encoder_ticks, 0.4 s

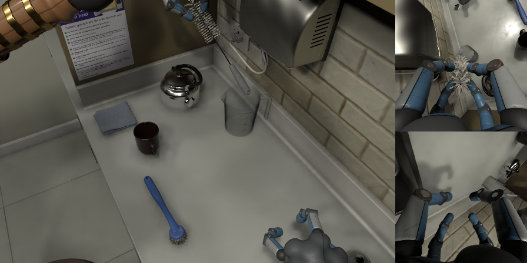R joints 77 62 -77 103 97 -68 -32, 717 -346 144, 40 66 -64, 47 45 76, 64, tips 0 -42 179, 41 0 179, 0 42 179, -42 0 179. L joints -25 115 95 87 -79 -109 -37, 792 280 395, 30 -60 -74, -93 -36 -9, 47, tips 0 33 178, 34 0 178, -1 -34 179, -33 0 179. Torso joints 330. Camera 353 -551 885, 32 60 -73, 88 -47 -1
2926,2753,1167,3217,3148,1276,1679,64,0,-42,179,41,0,179,0,42,179,-42,0,179,1769,3359,3131,3041,1146,803,1632,47,0,33,178,34,0,178,-1,-34,179,-33,0,179,330

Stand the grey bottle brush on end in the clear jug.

2926,2753,1167,3216,3148,1276,1678,64,0,-42,179,41,0,178,0,42,178,-42,0,179,1745,3334,3126,3040,1148,832,1641,32,0,9,165,0,-4,159,1,1,159,1,2,159,330
